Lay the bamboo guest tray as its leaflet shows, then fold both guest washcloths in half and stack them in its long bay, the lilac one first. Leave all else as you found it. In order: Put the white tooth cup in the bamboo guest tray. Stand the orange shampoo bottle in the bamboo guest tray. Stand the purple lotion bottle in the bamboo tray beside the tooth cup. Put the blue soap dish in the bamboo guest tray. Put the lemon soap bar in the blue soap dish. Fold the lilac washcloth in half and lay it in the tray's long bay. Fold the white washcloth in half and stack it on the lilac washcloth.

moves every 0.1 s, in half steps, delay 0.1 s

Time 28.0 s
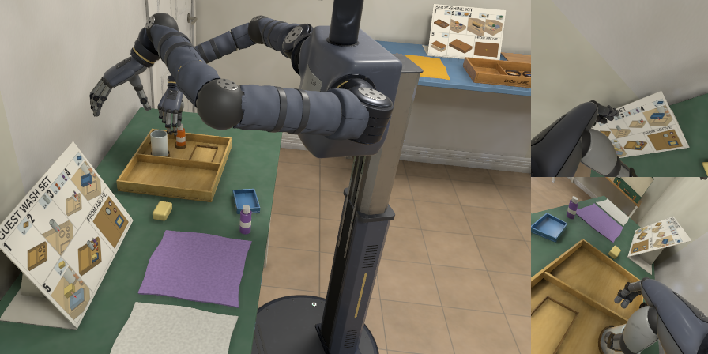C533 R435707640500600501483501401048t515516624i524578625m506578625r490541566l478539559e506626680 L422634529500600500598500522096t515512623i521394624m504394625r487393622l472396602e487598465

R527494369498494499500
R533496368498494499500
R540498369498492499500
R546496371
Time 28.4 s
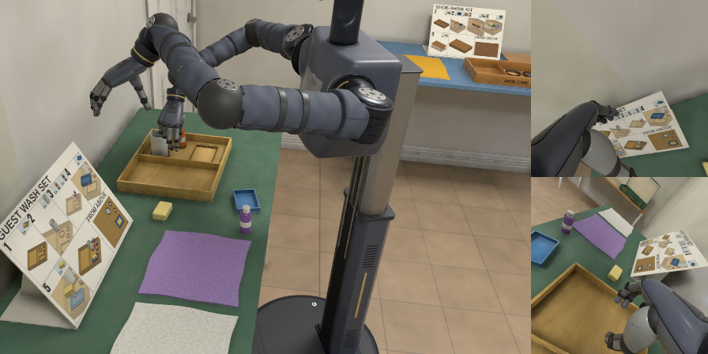C533 R441706611500600501489501401048t515516624i524578625m506578625r490541566l479539559e501629677 L422634529500600500598500522096t515512623i521394624m504394625r487393622l472396602e487598465

R549496374499496502500
R555496376499494502500e459524468
R559498377
R564498381500496500500
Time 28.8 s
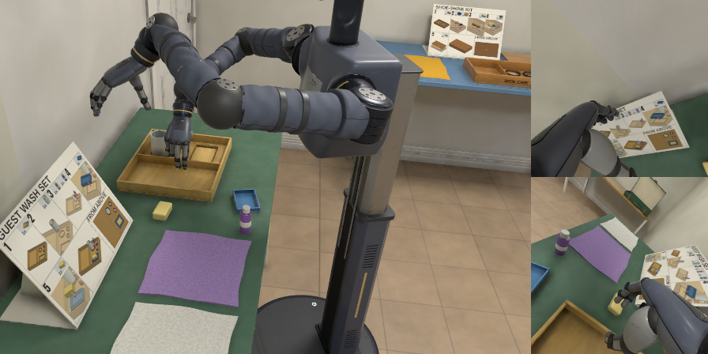C533 R452705583500600500493500400048t515516624i524578625m506578625r490541566l479539559e493635671 L422634529500600500598500522096t515512623i521394624m504394625r487393622l472396602e487598465

R569498383
R574498387498498499500
R577500390
R581502398
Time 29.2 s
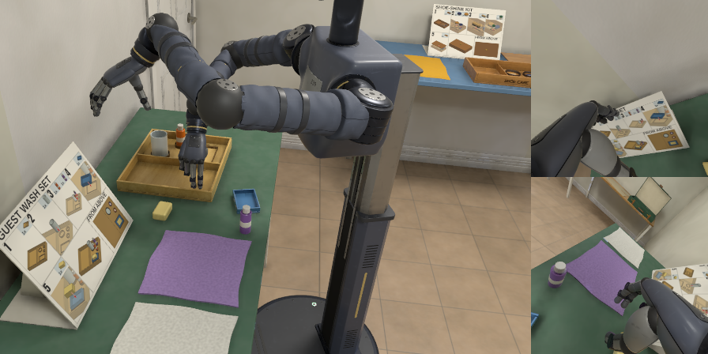C533 R467705558500600500496500400048t515516624i524578625m506578625r490541566l479539559e483644658 L422634529500600500598500522096t515512623i521394624m504394625r487393622l472396602e487598465

R576502413500500500500
R558506437
R538508461
R519506484
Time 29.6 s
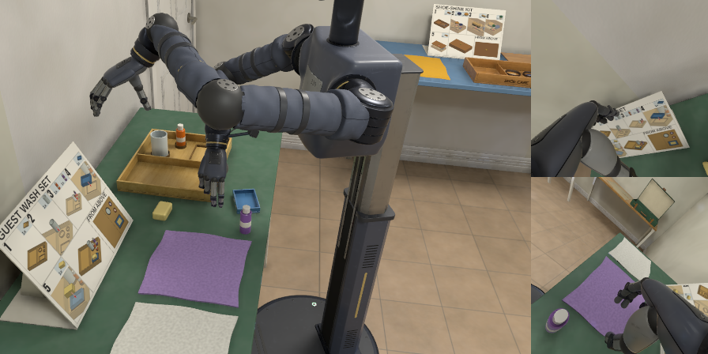C533 R482705539500600500496500400048t515516624i524578625m506578625r490541566l479539559e478656643 L422634528500600500598500522096t515512623i521394624m504394625r487393622l472396602e487598465

hold
hold
hold
B499500498
